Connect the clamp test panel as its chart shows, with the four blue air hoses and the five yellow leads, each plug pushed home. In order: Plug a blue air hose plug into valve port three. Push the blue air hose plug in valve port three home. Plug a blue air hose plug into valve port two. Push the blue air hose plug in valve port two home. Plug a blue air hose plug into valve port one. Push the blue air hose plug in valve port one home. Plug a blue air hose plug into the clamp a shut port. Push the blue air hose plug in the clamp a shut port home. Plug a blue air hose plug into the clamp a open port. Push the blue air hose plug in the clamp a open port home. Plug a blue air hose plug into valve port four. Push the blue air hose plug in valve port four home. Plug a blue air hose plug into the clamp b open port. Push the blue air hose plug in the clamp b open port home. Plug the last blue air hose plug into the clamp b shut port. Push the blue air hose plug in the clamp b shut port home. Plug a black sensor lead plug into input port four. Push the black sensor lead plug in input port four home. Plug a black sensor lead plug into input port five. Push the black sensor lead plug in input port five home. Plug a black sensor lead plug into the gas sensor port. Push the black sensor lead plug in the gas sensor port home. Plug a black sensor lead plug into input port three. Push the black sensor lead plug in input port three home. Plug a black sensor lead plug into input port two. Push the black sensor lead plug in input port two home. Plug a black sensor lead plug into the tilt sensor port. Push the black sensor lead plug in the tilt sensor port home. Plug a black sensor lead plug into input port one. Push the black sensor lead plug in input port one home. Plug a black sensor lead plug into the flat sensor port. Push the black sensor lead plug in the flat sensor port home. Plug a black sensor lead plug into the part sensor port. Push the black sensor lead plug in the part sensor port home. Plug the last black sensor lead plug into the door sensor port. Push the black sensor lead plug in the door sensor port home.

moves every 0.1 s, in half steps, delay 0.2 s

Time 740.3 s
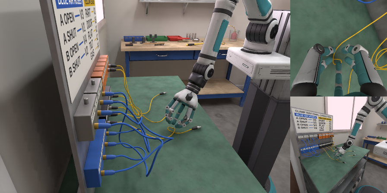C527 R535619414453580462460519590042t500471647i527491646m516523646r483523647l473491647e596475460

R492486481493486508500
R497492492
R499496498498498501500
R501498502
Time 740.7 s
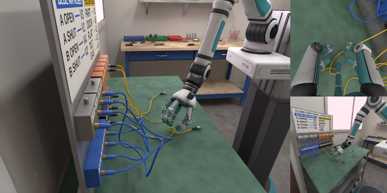C527 R532616407454575452448521583049t500467647i531490647m519527646r481526647l469490647e595476460

hold
hold
hold
R501494502
R501484502e499486498
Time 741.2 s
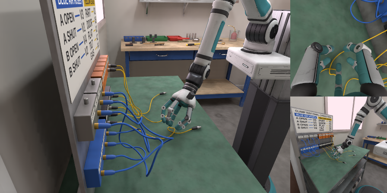C527 R532616407454574452447521582049t500467647i531490647m519527646r481526647l469490647e595476460

R504468502e498470497
R504454502e499458498
R501446502e504452502
R501448502e504454502
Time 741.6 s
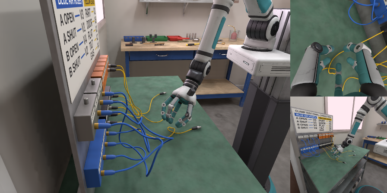C527 R532611407454574451447521582049t500467647i531490647m519527646r481526647l469490647e595472460

R501452502e503458500
R501458502e500460500
R501460502e499462498
R502460503e499462498
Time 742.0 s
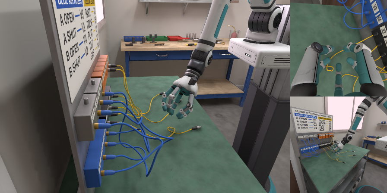C527 R532601407454574452447521582049t500467647i531490647m519527646r481526647l469490647e596462461

R502458503e499462498
R502458503e499460498
R501464502e496466495
R501478502e492478493
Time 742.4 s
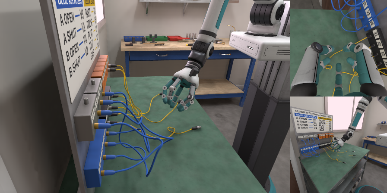C527 R532592407454574452447521582049t500467647i531490647m519527646r481526647l469490647e596454461

hold
hold
hold
hold
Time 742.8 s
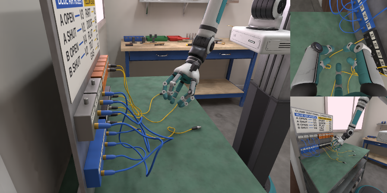C527 R532589407454574452447521582049t500467647i531490647m519527646r481526647l469490647e594448460

hold
R509506505517486505500
R517516509533472507500
R519518511539466508500
R519518511538464506500
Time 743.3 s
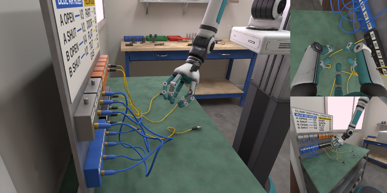C527 R533590407455576453444516581049t500467647i531490647m519527646r481526647l469490647e595448460

R516516510536462504500
R516514510535462503500
R514514512534462501500
R513514510533460500500
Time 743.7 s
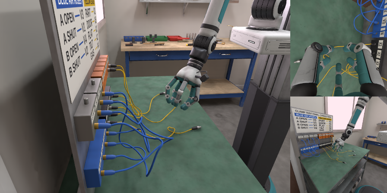C527 R536594409462586465423492564049t500467647i531490647m519527646r481526647l469490647e596449458

R512512509531458501500
R512510509532458498500
R512512509530458497500
R512514509529458495500
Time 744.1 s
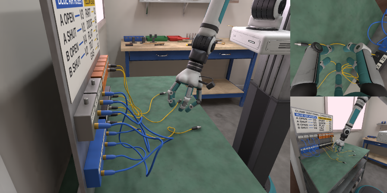C527 R539598412470592477408478534049t500467647i531490647m519527646r481526647l469490647e596450456

R512512509528458493500
R511510507527458492500
R512512509524456489500
R512512509522454486500
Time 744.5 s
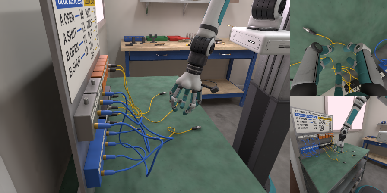C527 R541601414478597490402478498049t500467647i532490647m519527646r481526647l469490647e596453453

R512512509520456484500
R512512509518456481500
R512512509514456479500
R510514510512454476500
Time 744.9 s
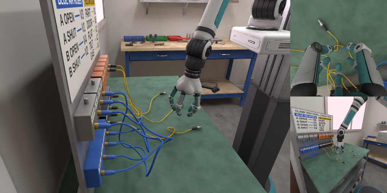C527 R544605415490599502408491462049t500467647i532490647m519527646r481526647l469490647e594457450

R511514511509454475500
R511514511506456472500
R513516510502458470500
R513516510498460468500
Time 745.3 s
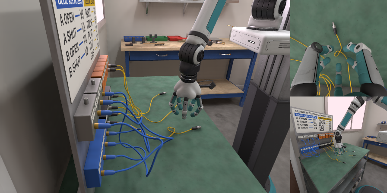C527 R546608417505599510426511433049t500467647i532490647m519527646r481526647l469490647e590463449

R513518513494460469500
R513518513490460467500
R515518513488462466500
R513518513486464465500
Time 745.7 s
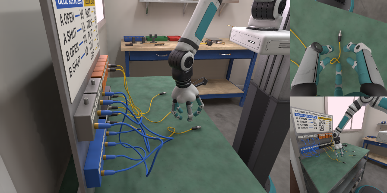C527 R549612419524596514455524414049t500467647i532490647m519527646r481526647l469490647e585471448

R514520512481468466500
R515520513481472469500
R513514510487482480500
R507504505494492492500
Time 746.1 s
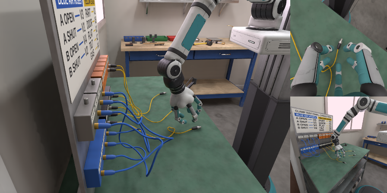C527 R553616422545588514486522403049t500467647i532490647m519527646r481526647l469490647e579482450

hold
hold
hold
hold
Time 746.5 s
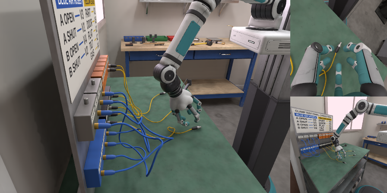C527 R554618423552585513496517401049t500467647i532490647m519527646r481526647l469490647e577486450

hold
R518512506503498488500
R533524510504496476500
R535532508504494476500
R529532508504496482500
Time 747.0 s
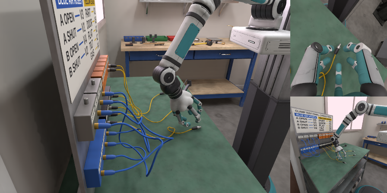C527 R557620423557581514498519402049t500467647i532490647m519527646r481526647l469490647e577489450

R521530507503498490500
R512522506
R508512504
R505504503
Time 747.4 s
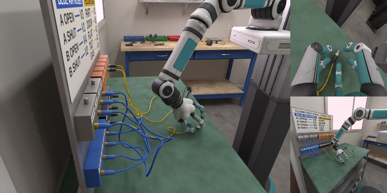C527 R562627425565574518503521402049t500467647i532490647m519527646r481526647l469490647e576500449

hold
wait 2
R504502502
R506504501
R506504501
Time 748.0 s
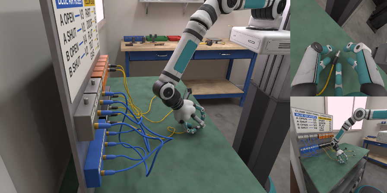C527 R562628425565574518503521402049t500467647i532490647m519527646r481526647l469490647e576501449

R506504501t500502500i498500500m499499500r501498500l502501500
R506506501t500506500i495501500m497496500r503496500l505503500
R507508502t500509500i492502500m495493500r504494500l507504500
R507510502t500511500i490503500m494491500r505492500l509505500
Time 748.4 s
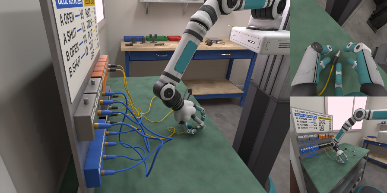C527 R563629425564575518503521402048t500467647i531490647m519527646r482525646l470489646e576502449

R506510501t500511500i489504500m493491500r505491501l509505501
Rt500511500i488504500m493490500r505491501l509505501
R507506502t500506500i489504500m494491500r504492501l497502501
Rt500506500i494502500m497495500r501495500
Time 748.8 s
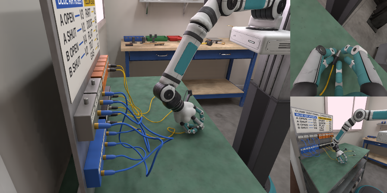C527 R563630424564575518503521402027t500479647i522493647m513519647r489517646l481491646e576504448

Rt500502499i498501499m499498499r499496499l502504499
Rt500506496i493502495m496494495r503491494l509507496
R505498503t500510493i486505490m491488490r508484489l517510492
R505482503t500515490i480506485m487483485r512478484l523512485
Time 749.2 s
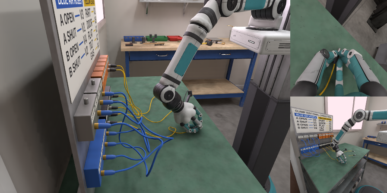C527 R563631424564575518503521402013t500487647i513496647m508511647r493514647l483490646e576504448

R502462503t500514491i480507485m488483485r512477483l523513484
R501452504t500512493i482506487m490486488r510478484l519512486
R501454504t500511493r510477484l519512486
R500470503
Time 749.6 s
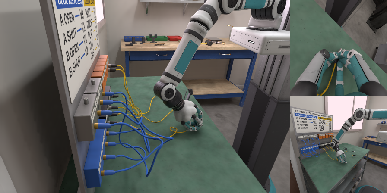C527 R563627424564574518503521402005t500491643i509497643m505507642r496514646l489492645e576500448

R501488502
Ri483506488m491487489r509478485l518512487
Rt500510493
R501502502i484505488
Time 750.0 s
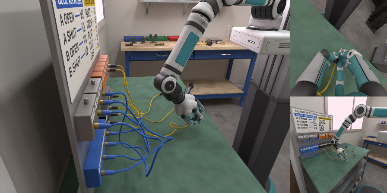C527 R563621425564574518503521402005t500492643i509497643m505507642r496514646l489492645e576495449

R503518500m491488490
R503536500
R503540500i483505488m491487489
R503532500r509478484l518512486
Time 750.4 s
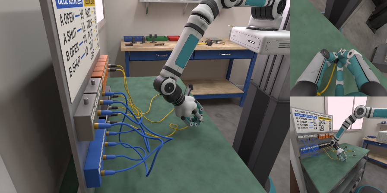C527 R563624425565574518503521402005t500492643i509497643m505507642r496514646l489492645e576497449

R501520502t500511493
R502512503i483506488
R501508502l518513486
R504506502
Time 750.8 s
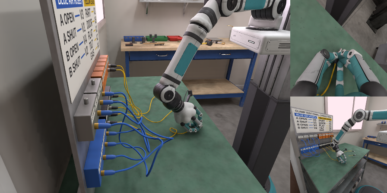C527 R563631424565574518503521402005t500492643i509497643m505507642r496514646l489492645e576504448

hold
Rt500513491i480507485m489484486r511475481l521514483
Rt500515489i477507482m487482483r512473478l524515480
Rt500517488i475508479m486480481r514471475l526516478
hold
Ri474508479m485480480r514471475l526516477
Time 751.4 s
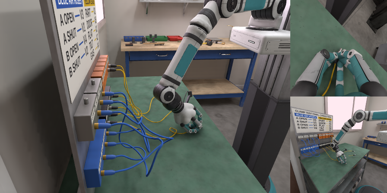C527 R563632424565574518503521402004t500492643i509497643m505507642r496514645l489492645e576505448

hold
Ri475508479m486480480l526516478
Rt500512491i480506485m489484486r512477482l520511484
R504498502t500504497i493502496m496494496r504491495l507504496
R503494500t500499500i500500501m500501500r499500500l499500500
